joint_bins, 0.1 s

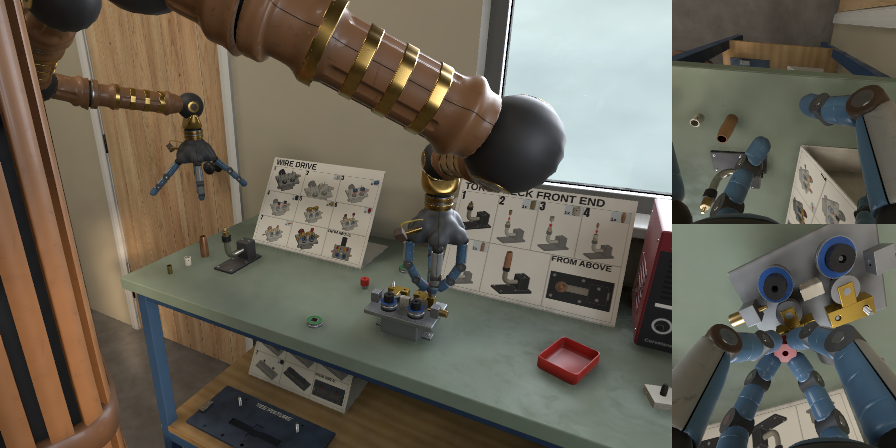R joints 47 64 -106 96 62 -78 12, 639 -198 116, 0 0 -100, 72 69 0, 16, tips 0 -16 178, 18 -1 179, 0 19 179, -17 -1 179. L joints 101 70 -106 101 67 -79 -103, 451 655 168, 0 0 -100, 32 95 0, 50, tips 0 35 179, 146 0 157, 0 -35 179, -146 0 158. Torso joints 581. Base. Camera -90 -793 606, 57 74 -35, 79 -61 -1

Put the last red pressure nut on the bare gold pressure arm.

128 123 134 127 125 121 163 1 128 128 128 128 128 128 128 128 128 128 128 128 128 128 128 128 128 128 128 65 128 128 128 128 128 128 128 128 128 128 128 128 127 128 128 128
